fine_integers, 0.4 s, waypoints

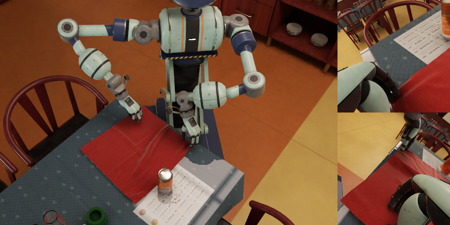R 311 -303 16, -5 -3 -100, 71 70 -6, 28, tips 15 25 124, 24 68 125, 6 68 125, -10 40 66. L 486 -58 17, 3 -18 -98, -81 -58 8, 28, tips 15 -25 125, 24 -68 125, 6 -67 125, -10 -41 66. Camera 1411 -251 1384, -63 7 -78, 10 99 1
31051,-30263,1578,-11927,-28667,774,2808,1482,2490,12431,2365,6782,12519,626,6815,12503,-986,3981,6621,48592,-5826,1733,26697,-13519,1672,2763,1528,-2502,12490,2364,-6802,12521,639,-6727,12498,-992,-4054,6588

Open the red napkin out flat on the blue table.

30626,-32924,1458,-11156,-29012,825,2841,1510,2524,12429,2365,6885,12521,627,6873,12525,-987,4009,6599,48511,-5886,1457,26659,-13507,1614,2871,1537,-2513,12491,2361,-6810,12519,639,-7026,12595,-990,-4054,6599
